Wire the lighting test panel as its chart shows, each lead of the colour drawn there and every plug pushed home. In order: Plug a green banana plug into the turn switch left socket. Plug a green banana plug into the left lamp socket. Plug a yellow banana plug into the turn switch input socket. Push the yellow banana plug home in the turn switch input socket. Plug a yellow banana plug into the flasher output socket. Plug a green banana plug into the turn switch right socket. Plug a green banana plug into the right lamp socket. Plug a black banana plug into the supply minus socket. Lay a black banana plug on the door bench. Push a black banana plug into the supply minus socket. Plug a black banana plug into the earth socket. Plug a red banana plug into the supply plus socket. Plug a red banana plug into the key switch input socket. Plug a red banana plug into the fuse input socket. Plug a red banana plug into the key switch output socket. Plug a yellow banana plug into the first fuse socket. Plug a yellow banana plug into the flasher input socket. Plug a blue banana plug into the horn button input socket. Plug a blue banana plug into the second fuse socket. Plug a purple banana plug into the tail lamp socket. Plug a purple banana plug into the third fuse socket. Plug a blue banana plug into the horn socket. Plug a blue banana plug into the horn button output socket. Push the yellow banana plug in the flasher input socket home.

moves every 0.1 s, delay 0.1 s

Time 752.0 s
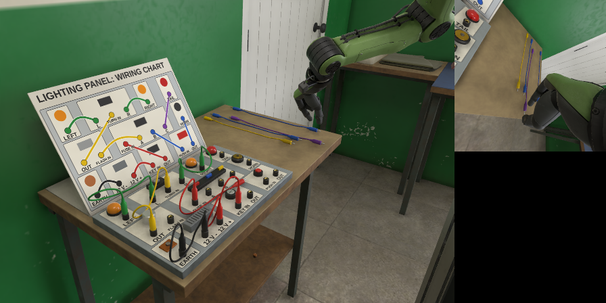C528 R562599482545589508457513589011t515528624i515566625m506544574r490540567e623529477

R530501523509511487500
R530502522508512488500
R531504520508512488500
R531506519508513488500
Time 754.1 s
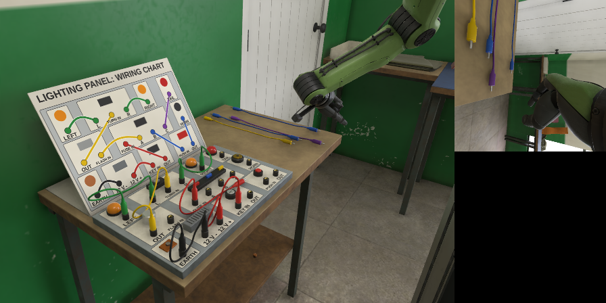C528 R586607501578562506496496600011t515528624i515566625m506544574r490540567e612533474

R499500500 B500500564
B500500570
B500500575
R500499499 B500500578
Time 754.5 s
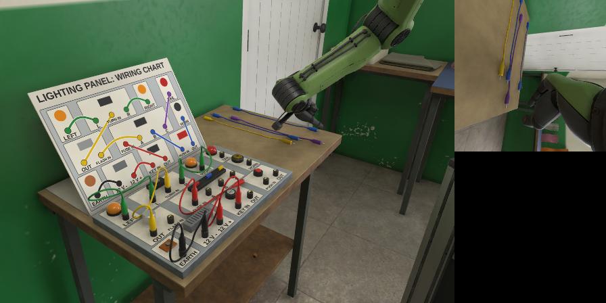C528 R564607493576562520477496597011t515528624i515566625m506544574r490540567e594533471

B500500581
B500500582
B500500581
B500500579
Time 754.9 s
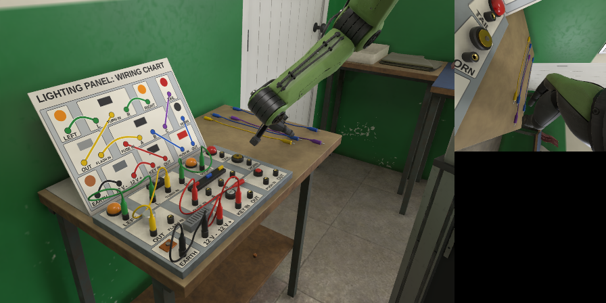C528 R539607476569562538455496589011t515528624i515566625m506544574r490540567e574533463

B500500577
B500500573
B500500566
B500500559
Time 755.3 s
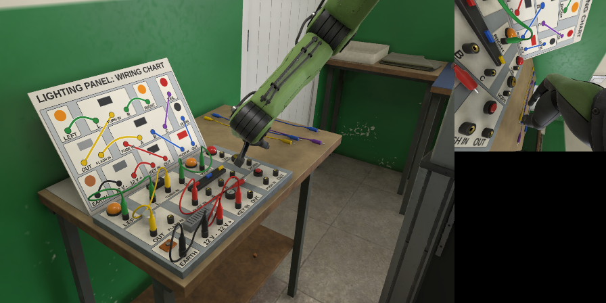C528 R519607456559562552436496576011t515528624i515566625m506544574r490540567e556533450

B500500552
B500500544
B500500534
B500500524
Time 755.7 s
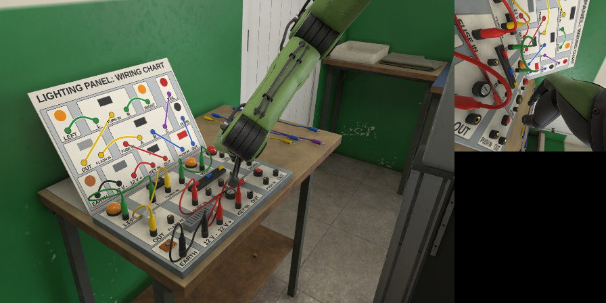C528 R508607439549562561424496565011t515528624i515566625m506544574r490540567e546533440

R501501501 B500500514
hold
R501500501
hold
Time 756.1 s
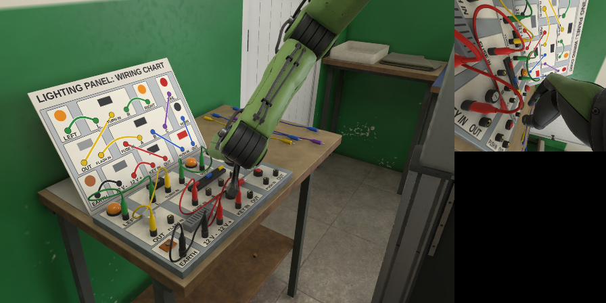C528 R506607434546562563421496561011t515528624i515566625m506544574r490540567e543533436

hold
hold
R500503500t500501500i500499500
R500507501500501500500t501507498i501493498m500500499r500500498
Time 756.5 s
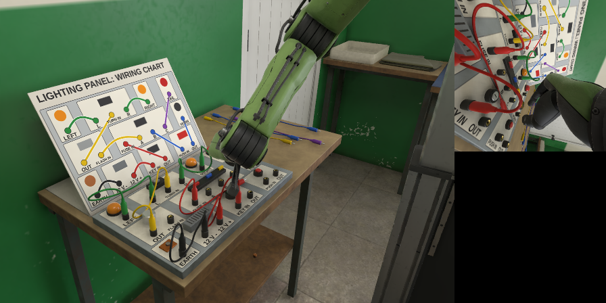C528 R506607434546562563421496561011t515528624i515566625m506544574r490540567e543533436

R500513502499503500500t500502500i500498500m499500500r500500499
R500518502498504500500t501507498i501493498m500500499r500500499
R500520502498504499500t501513496i502488496m500500497r500500497
R500519501498503500500t500501500i500499500m500500501r500500501
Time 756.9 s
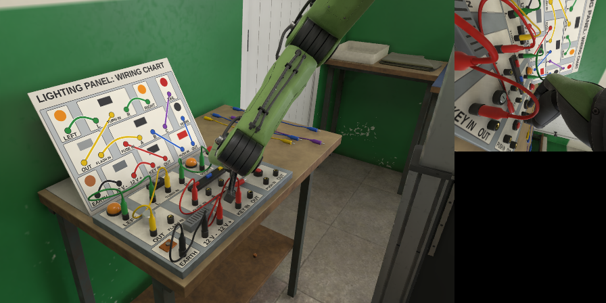C528 R506613435549563560424498565003t516534623i516560624m506543573r490540565e544535434

R500517501497502501500t500503500i500497500m500500499r500500499
R500515500496501503500t499490503i498509503m500500502r500500502
R500511500496500504500
R501508500496500503500
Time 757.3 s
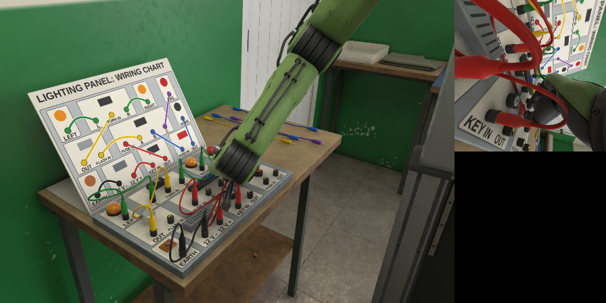C528 R506621435550567556426499567002t515534623i516559624m506543573r490540565e545538430

R501506500
R501503501499500501500
R500501500
R500500501
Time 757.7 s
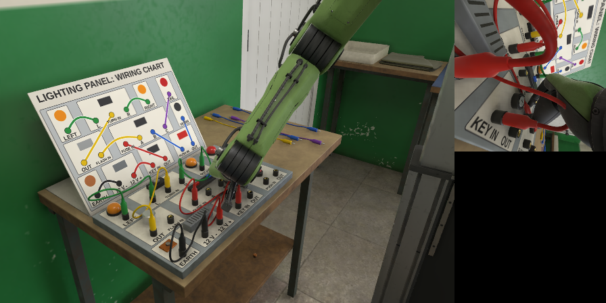C528 R506623435548569554426499567008t515530624i515563625m506544574r490540566e545538430

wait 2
R500500501
Rt500504500i500497500
Rt500505500i500496500
R500500501t501505500
Rt501505500i501495500
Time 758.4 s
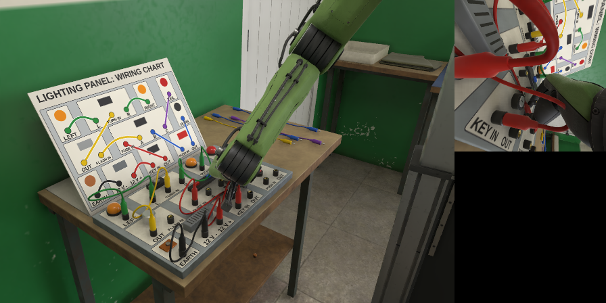C528 R506623435548569554426499567005t515532624i515562626m506544574r490540566e545538430

Ri501495500
Rt500501500i500498500
Rt501512496i502487495m500500499r500500499
Rt502523491i504477490m500500497r500500497
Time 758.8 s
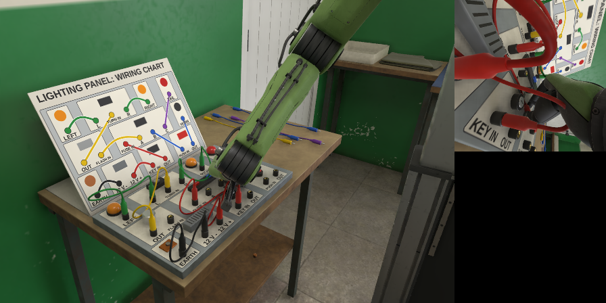C528 R506623435548569554426499567002t515535625i516560626m506544574r490540566e545538430

Rt504530487i506471486
Rm500500497r500500497
Rm500500497r500500497
Rt504525490i504475489m500500497
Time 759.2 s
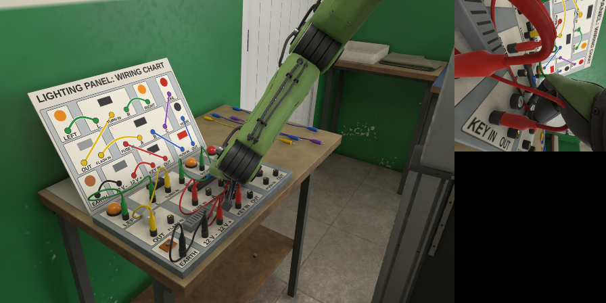C528 R506623435548569554426499567000t514537624i516558625m506544571r490540563e545538431

Rt504522492i504478491m500500497r500500497
Rt504524490i504476489m500500497r500501497
R499501499t505527488i505473487m500500497
Rt505528487i505471486m500500497r500501498
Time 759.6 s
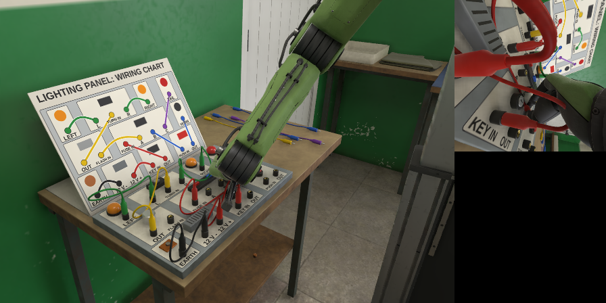C528 R506623435548569554426499567000t513537624i517558626m506544567r490540559e545538431

Ri504471486m500500497r500501498
Rt505525490i505474489
Rt505527488i505473487m500501498r500501499
R500500500t505528487i505471486r500501499
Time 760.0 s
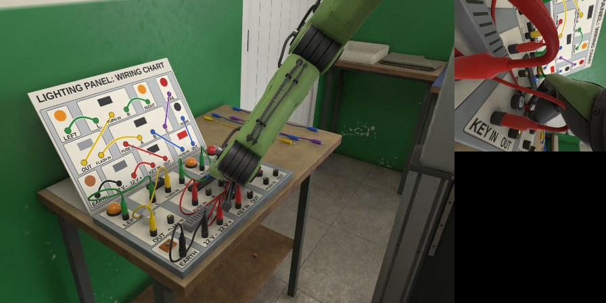C528 R506623435548569554426499567000t513537624i516558626m506544564r490542556e545538430

R500498501
R500496500501500500500i505471486
R500492500503501499500t505525490i504474488
R499488499504501499500t504517494i502481493
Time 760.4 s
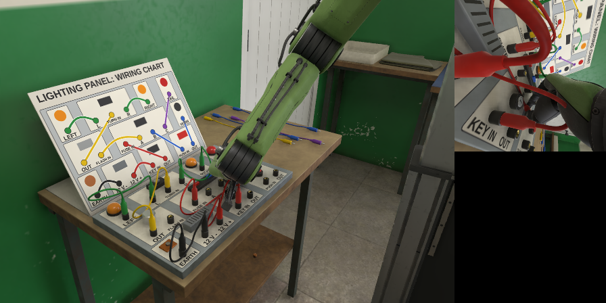C528 R506622435548569554426499567000t513537624i517558626m506545563r490543556e545537431

R499486499504500499500t503513496i502485495
R500488500504500499500
R500491500503501499500t503515495
R500495499
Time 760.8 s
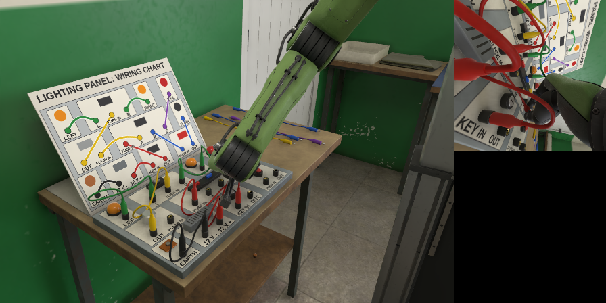C528 R506617435550565558426496568000t513536624i516558626m506545563r490543556e544537431

hold
hold
hold
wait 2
R501497500500499500500
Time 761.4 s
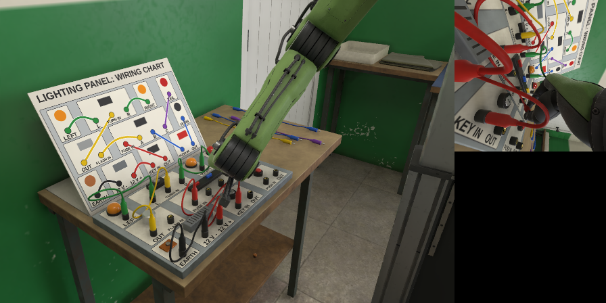C528 R506616435550564558427496568000t513536624i516558626m506545563r490543556e544536431

R501493500500498499500
R501487499501496499500
R501482497501494498500
R500480495500493498500
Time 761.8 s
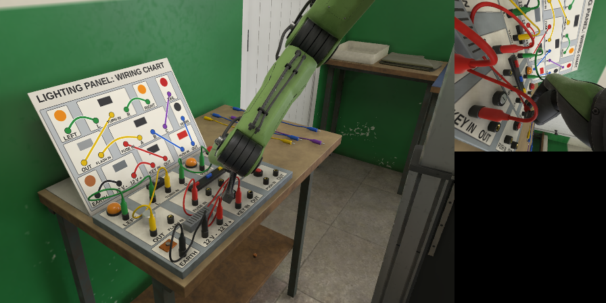C528 R506612435548563561424496565000t513536624i516558626m506545563r490543556e544535433

R498480494499493499500
R496483491498493500500
R494485489497493500500
R494488488497493500500
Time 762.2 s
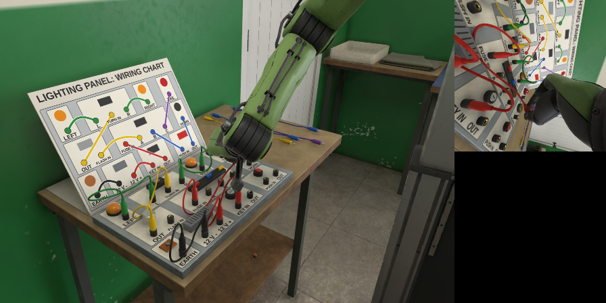C528 R505604431542564565417498556000t513536624i516558626m506545563r490543556e543531439

R494490490497494500500
R496493492498496500500
R497496495499498500500
hold
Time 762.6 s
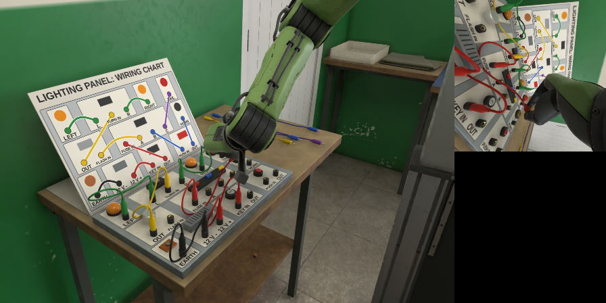C528 R502600427536566565413500549000t513536624i516558626m506545563r490543556e541528440

R500499499
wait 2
R500500500
hold
B500500496
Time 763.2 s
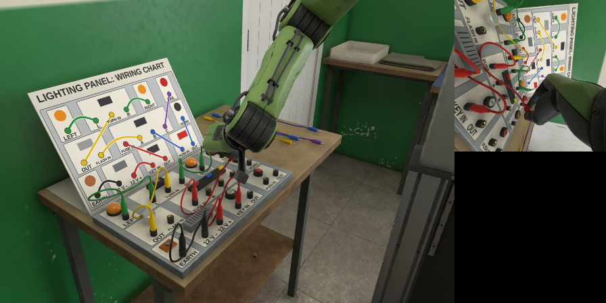C528 R502600427536566565413500549000t513536624i516558626m506545563r490543556e541528440

B500500483
B500500464
R501500502 B500500448
B500500440
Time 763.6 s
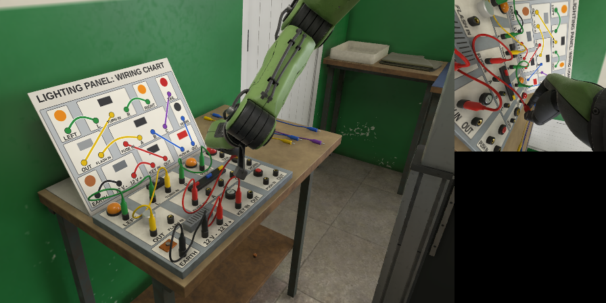C528 R504600432539566564415500553000t513536624i516558626m506545563r490543556e544528444

B500500439
B500500445
B500500459
B500500477
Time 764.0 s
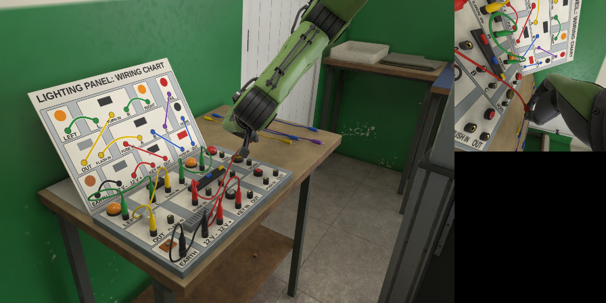C528 R515600452550566556426500567000t513536624i516558626m506545563r490543556e556528456

hold
R499499498
hold
R500500500
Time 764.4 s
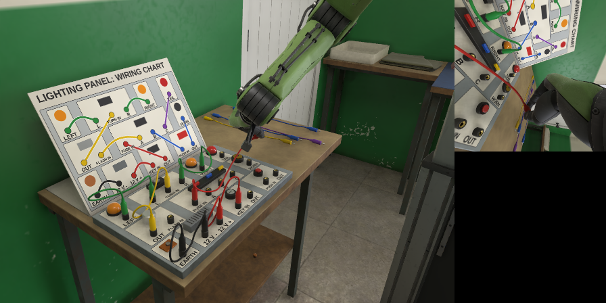C528 R518600456552566554429500570000t513536624i516558626m506545563r490543556e559528459

hold
hold
hold
hold
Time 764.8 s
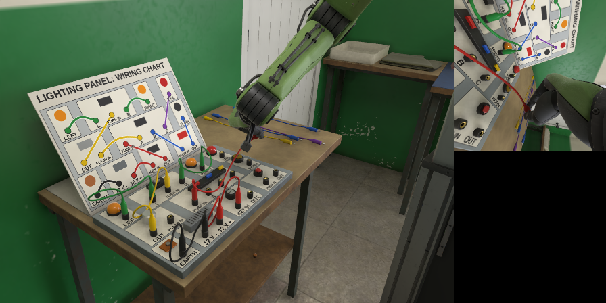C528 R518600456552566554429500570000t513536624i516558626m506545563r490543556e559528458

hold
R500499499499498500500
R499498498498496501500
R499496497496493501500
R499494495494489502500
R500493492492486502500
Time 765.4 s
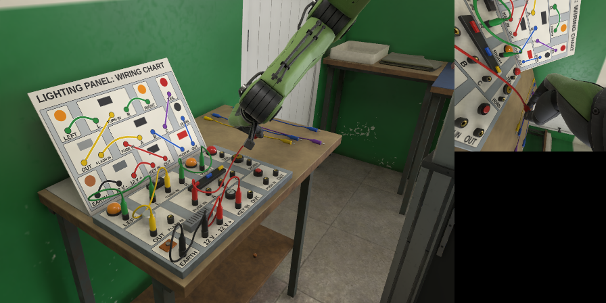C528 R517599455548569555424501566000t513536624i516558626m506545563r490543556e560526460

R501493490491485501500
R501495489491485500500
R501496487490484500500
R501497485489484500500
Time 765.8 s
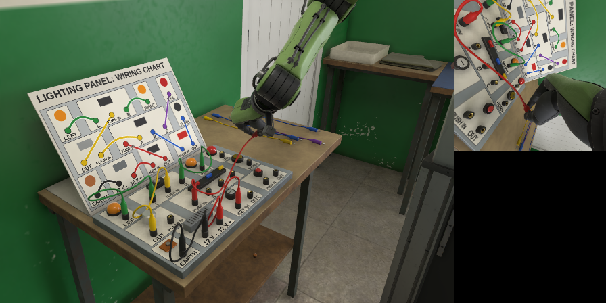C528 R517596451535576555412506547000t513536624i516558626m506545563r490543556e560518467

R501498484489485499500
R502499484489486499500
R503499483489486498500
R502501482488486498500
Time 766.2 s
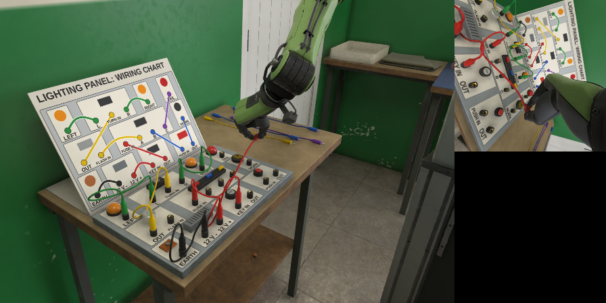C528 R517596443523584549404513524000t513536624i516558626m506545563r490543556e558509473

R501503481488486497500
R500504481488486497500t503516495i502483494
R499505482487486497500t503515495i502485494
R497506483487487497500t503516495i503483494
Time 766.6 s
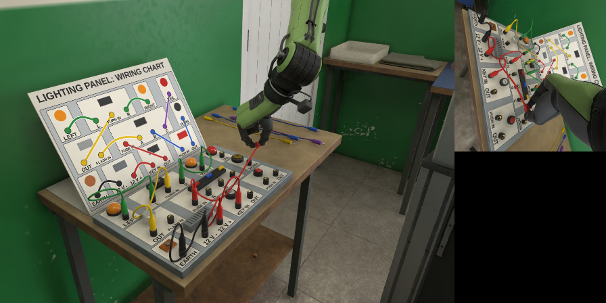C528 R517597434517591538402518501000t513536624i516558626m506545563r490543556e554501475

R496508484487488497500t504519493i504481492
R495509487487489496500t503516495i503484494
R494508489486490496500t503519493i502481492
R494508492486492496500t504522492i501479491
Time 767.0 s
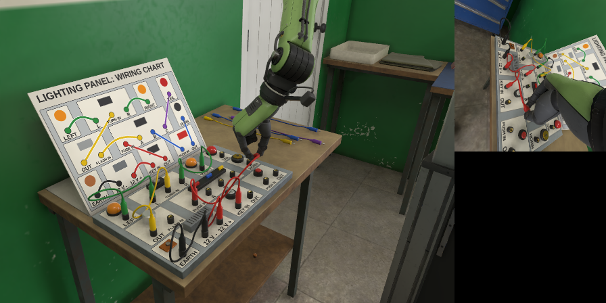C528 R516600427516596523405521479000t513536624i518558626m506545563r490543556e548495476

R495509494487494496500t504515495i502486495
R496508495486496496500
R497507497486497496500i498485494
R498506499485499496500
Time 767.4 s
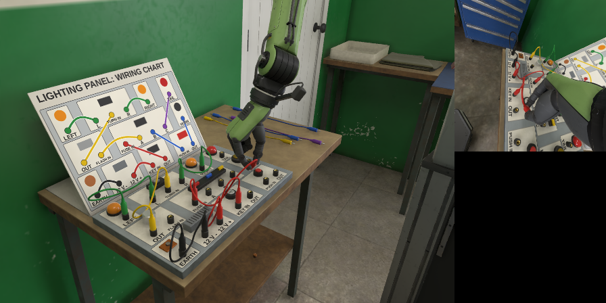C528 R514603423521598505409521466000t512537624i517558626m506545563r490543556e544492475

R498506499485501496500
R498505500484502496500
R498504501483503496500
R499502503483504496500
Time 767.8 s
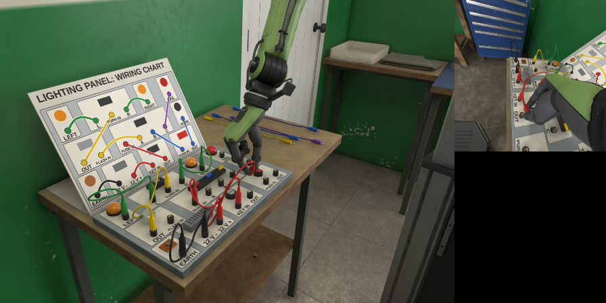C528 R514605422527595483410518461000t513536624i517558626m506545563r490543556e546494476

R501502503483505497500
R501501502483506498500
R501501502483507498500
R500501502484507499500
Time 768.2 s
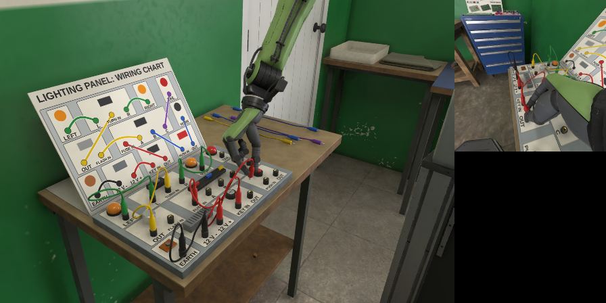C528 R513605422529586458408513464000t513536624i517558626m506545563r490543556e553500476

R500501501485506500500
R501501501488505500500
R501501501491505500500
R500501500494503500500
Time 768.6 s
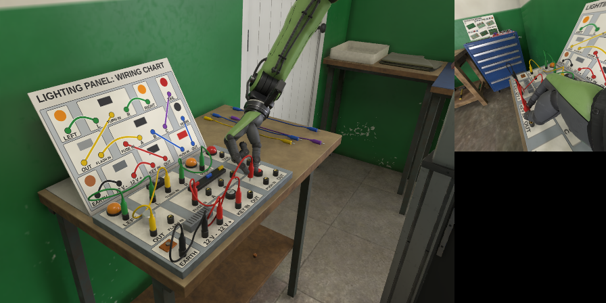C528 R513604423525575438405507469000t513536624i517558626m506545563r490543556e560508474

R500501500497502500500t505515495i501486495
R500501500
hold
R501499500500500500500
